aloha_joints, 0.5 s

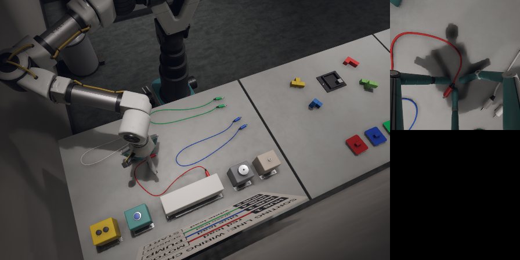R joints 80 72 -88 126 78 -83 -129, 477 -329 -20, 0 0 -100, -100 -8 0, 21, tips 0 -17 168, 15 8 168, -14 8 168. Torso joints 280. Base. Camera 815 -343 910, -36 23 -90, 45 89 5
[1.391, 1.253, -1.539, 2.205, 1.359, -1.441, -2.252, 0.12, 0.000, -0.017, 0.168, 0.015, 0.008, 0.168, -0.014, 0.008, 0.168, 0.280, 0.000, 0.000, 0.000]

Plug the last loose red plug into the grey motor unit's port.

[1.385, 1.251, -1.541, 2.206, 1.353, -1.435, -2.249, 0.06, 0.000, -0.012, 0.168, 0.010, 0.006, 0.168, -0.009, 0.005, 0.168, 0.280, 0.000, 0.000, 0.000]
